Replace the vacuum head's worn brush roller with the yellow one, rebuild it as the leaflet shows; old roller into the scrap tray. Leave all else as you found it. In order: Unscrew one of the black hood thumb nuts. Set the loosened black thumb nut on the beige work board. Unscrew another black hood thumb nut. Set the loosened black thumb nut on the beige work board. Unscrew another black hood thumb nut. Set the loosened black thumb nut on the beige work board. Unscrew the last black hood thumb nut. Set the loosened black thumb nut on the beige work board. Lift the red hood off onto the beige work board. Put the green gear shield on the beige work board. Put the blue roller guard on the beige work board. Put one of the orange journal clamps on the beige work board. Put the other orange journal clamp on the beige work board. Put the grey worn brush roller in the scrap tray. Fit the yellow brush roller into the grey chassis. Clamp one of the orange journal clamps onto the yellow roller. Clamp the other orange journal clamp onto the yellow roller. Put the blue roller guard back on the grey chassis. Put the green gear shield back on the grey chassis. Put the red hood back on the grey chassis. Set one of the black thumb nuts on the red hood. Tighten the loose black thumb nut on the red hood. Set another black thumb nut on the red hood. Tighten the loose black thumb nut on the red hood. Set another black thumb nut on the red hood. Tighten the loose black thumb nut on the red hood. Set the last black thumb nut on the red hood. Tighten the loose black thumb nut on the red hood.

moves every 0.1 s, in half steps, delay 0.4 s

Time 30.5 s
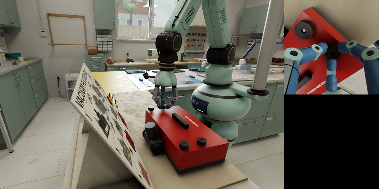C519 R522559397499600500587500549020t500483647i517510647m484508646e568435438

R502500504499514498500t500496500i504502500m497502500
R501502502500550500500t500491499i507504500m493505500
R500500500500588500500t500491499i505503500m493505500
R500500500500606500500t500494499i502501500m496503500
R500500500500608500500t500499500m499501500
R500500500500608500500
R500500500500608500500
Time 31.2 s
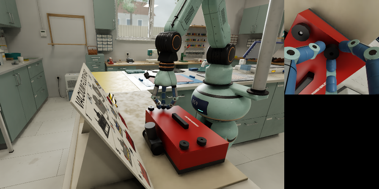C519 R523559397500600500597500526032t500476647i522512647m480511646e568435438

R500500500500610500500t500501500
R502500499500608500500
R502500499500610500500
R500500500500610500500
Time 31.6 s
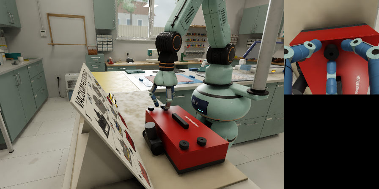C519 R523559397500600500586500448037t500473647i523513647m477513646e568434438

R500500500499610498500
R500500500499610498500
R500500500500606500500
R500500500500608500500
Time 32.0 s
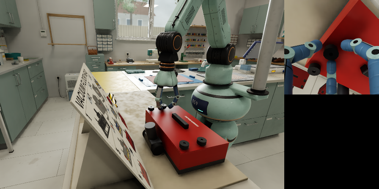C519 R523559397499600500522500402036t500474647i522513647m477513646e568434438

R500500500500610500500
R500500500500608500500
R500500500500610500500
R500500500500610500500
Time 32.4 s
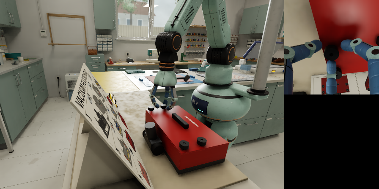C519 R523559397500600500444500417036t500474647i522513647m477513646e568435438

R500500500500610500500
R499500498500600500500
R499500498500562500500
R500500500
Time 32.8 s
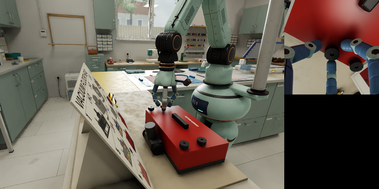C519 R523559397500600500401500484036t500474647i522513647m477513646e568435438

hold
hold
Rt500505500i495497500m504498500
hold
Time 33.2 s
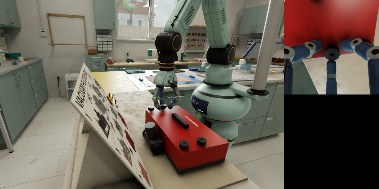C519 R523559397500600500409500541036t500474647i522513647m477513646e568435438

Rt500505500i495497500
R500500500500498500500t500505500i495497500m504498500
Rt500505500i495497500
R498500501500490500500t500505500i499500500m504498501
R500500500500456500500t500500499m501499500
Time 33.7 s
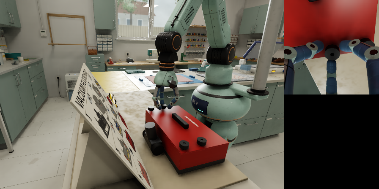C519 R523559397500600500409500541027t500479647i518510647m481511646e568435438

R500500500500420500500t500505497i492495496m506497497
R500500500500402500500t500510495i486491492m512494493
R500500500500400500500t500513494i482488489m517493491
R500500500500398500500
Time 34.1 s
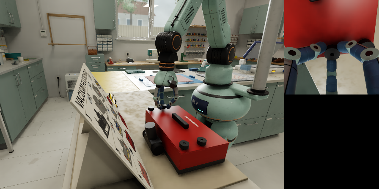C519 R523559397500600500406500534023t500482647i516510648m483510647e568435438

R499500498500402500500m517495492
R499500498500398500500
R499500498500400500500i484488491
R499498498500400500500
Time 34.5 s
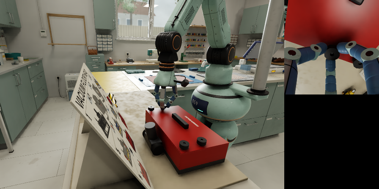C519 R523559397500600500407500464019t500483646i515509646m483508646e568435438

R499498498500400500500
R501500497500400500500
R501500497500400500500m517496492
R501498497500398500500
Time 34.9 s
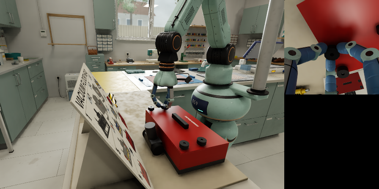C519 R523559397500600500466500406019t500483646i515509647m483507646e568435438

R501498497500398500500
R502498499500400500500
R502500499500400500500
R502500499500400500500
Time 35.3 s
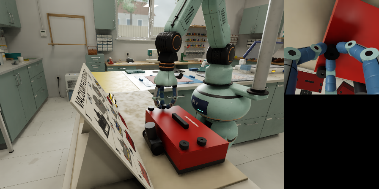C519 R522559397500600500539500408019t500483646i515508647m484508646e568435438

R502500499500400500500
R502500499500400500500
R503500501500406500500i481491490m514495493
R503496501500440500500
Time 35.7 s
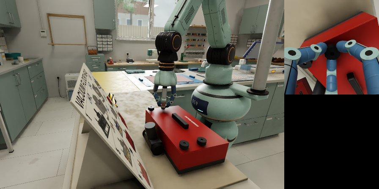C519 R522559397500600500587500451019t500483646i517508647m485509645e568435438

R501492502500478500500
R501480502
R501468502t500510496i483492491m512497494
R500462500t500508497i486493493m510498496
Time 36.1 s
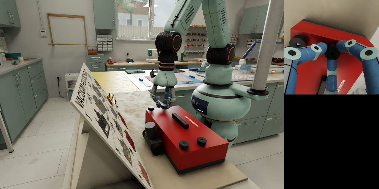C519 R522559397500600500598500520019t500483646i517508647m485509645e568434438

R498464501
R498478501i484492492
R500492500
hold
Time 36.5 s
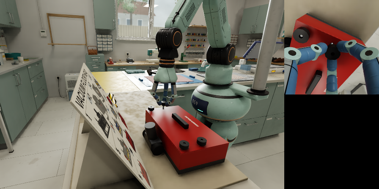C519 R523553397499600500598501522020t500484646i517509647m485510646e571432440

hold
R500512526500542500500
R503522551500582500500
R506526563500598500500i483492491m511496495
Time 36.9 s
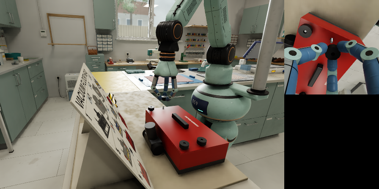C519 R522550397500600500598500522020t500484646i517509647m485510646e572431442

R508526564500598500500t501509496i481491490m512495494
R508524564500600500500t501510495i480490488m514494492
R508522564500600500500t501511495i479489488m515493492
R507522565502598499500t501511495i480490489
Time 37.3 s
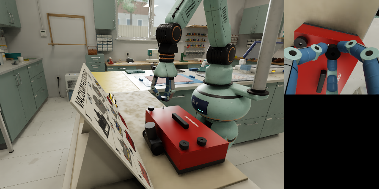C519 R523554406500600500597500474020t500484646i517509647m485510646e572430445

R507522565502598499500t501511495m515494493
R507522565500598500500
R507522567500600500500
R507524565500598500500
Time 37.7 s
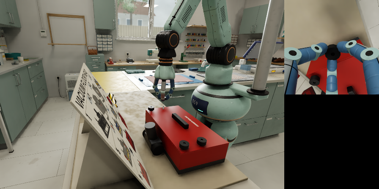C519 R525558418500600500561500421019t500484646i516509647m485509645e571429449

R504526564500598500500
R502530565502598499500
R503534562502598499500
R507542556500600500500
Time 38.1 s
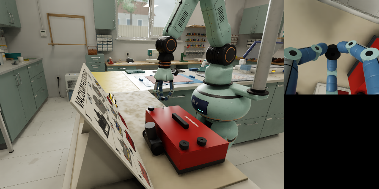C519 R526564434500600499483499401019t500484646i516509647m485509646e570428454

R507544545500590500500
R505540526502556499500
R501528506t501510495
R499518498501502502500t501508496i483491490m512496494
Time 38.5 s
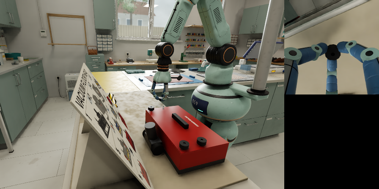C519 R527570446500600500427500432019t500484646i516509647m485509646e564431458

R502514499t501506498i485492492m510497496
R502508499t501506498
Rt501506498i483491491
Rt501508496i482490489m512496494
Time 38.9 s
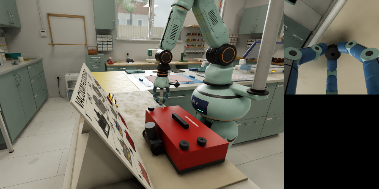C519 R527578451500600500408500461019t500484646i516509647m485509646e558435458

Rt501509495i480489488m514495493
Rt501507497i484492492m511496495
Rt500502499i495497498m504499499
Rt500499500i501501500m499501500
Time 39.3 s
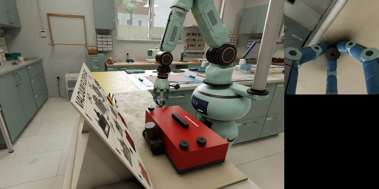C519 R528579450500600500408500461020t500484646i516509647m484509646e558435458

Rt500497500i503502500m497502500
Rt500495500i504502500m496503500
Rt500489500i508505499m491505500
Rt500491500i507504499m494503500
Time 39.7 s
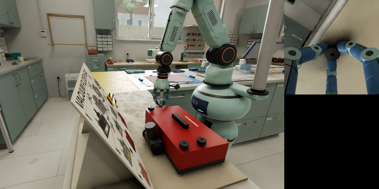C519 R528579450500600500408500460022t500482646i517510647m483510646e558435458

Ri504502500
Rt500499500
hold
R499496498
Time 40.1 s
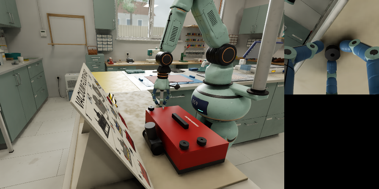C519 R528579450500600500408500460039t500473646i523514646m476514646e558435457

R499480498m500500501
R498462495500506500500
R491450469500542500500
R481448443500578500500
R477450427500596500500
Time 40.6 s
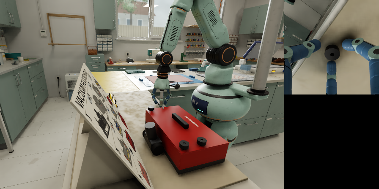C519 R527576450500600500408500461041t500472646i525514647m475514647e559434458

R473454424500600500500
R473458424498600501500
R473460424497602499500
R473464424497600499500
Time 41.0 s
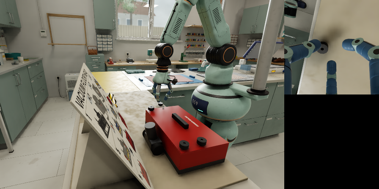C519 R524567440500600501400500507041t500472646i525514647m475514647e567430455

R473466422498598501500
R474470420500598500500
R473474418500600500500
R471480414498600501500
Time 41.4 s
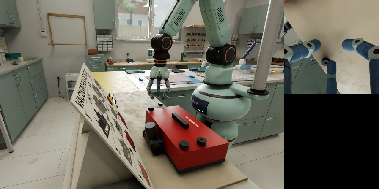C519 R518557421500600500439500579041t500472646i525514647m475514647e569430451

R473484418498598501500
R477490432498600501500
R483498451498592501500
R490500472500556500500
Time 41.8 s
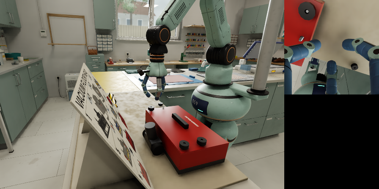C519 R513552406500600500499500600041t500472646i525514647m475514647e567433444

R495500485500520500500
R499502494
hold
hold
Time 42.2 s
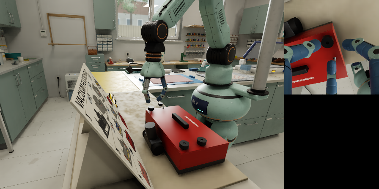C519 R509551394500600500558500582041t500472646i525514647m475514647e564437438

hold
R502514499
R502528499
R502534499
R502532499
